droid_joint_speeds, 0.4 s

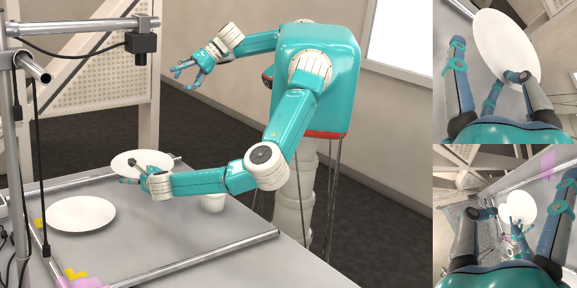R joints 77 6 -56 107 32 -106 -63, 422 102 342, 67 23 -71, -71 49 -51, 36, tips 0 -25 123, 96 0 109, 0 25 123, -96 0 109. L joints 14 57 -32 80 -41 46 -97, 467 323 89, 43 -83 -36, 18 -32 93, 0, tips 0 6 122, 80 0 120, 0 -4 122, -81 0 120. Torso joints 471. Camera 97 1638 792, 12 -91 -39, -99 -16 7

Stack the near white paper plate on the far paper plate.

[0.00, 0.00, 0.00, 0.00, 0.00, 0.00, 0.00, 0.71, 0.000, 0.000, 0.000, 0.000, 0.000, 0.000, 0.000, 0.000, 0.000, 0.000, 0.000, 0.000, -0.08, 0.00, 0.26, -0.31, 0.17, -0.06, -0.04, 1.00, 0.000, 0.000, 0.000, -0.003, 0.000, 0.001, 0.000, 0.000, 0.000, 0.008, 0.000, 0.003, 0.000]
